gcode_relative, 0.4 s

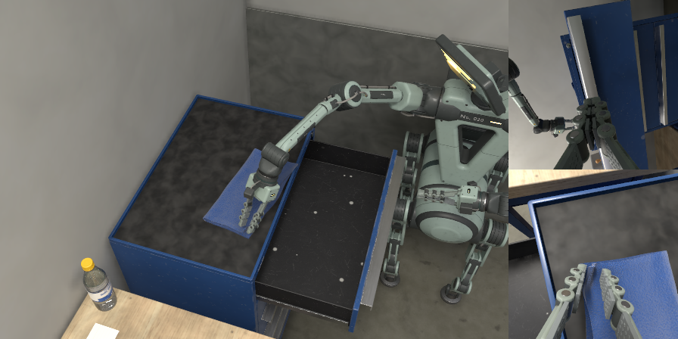R 727 -607 197, 41 -22 -89, -48 -88 0, 23. L 401 -129 128, 0 -98 -18, 0 18 -98, 0. Camera 1604 -228 1535, -61 -24 -75, -33 94 -4

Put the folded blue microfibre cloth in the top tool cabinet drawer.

T1 G91 G1 X-17.7 Y5.3 Z38.6 A0.0 B-1.0 C-3.0 S48.5
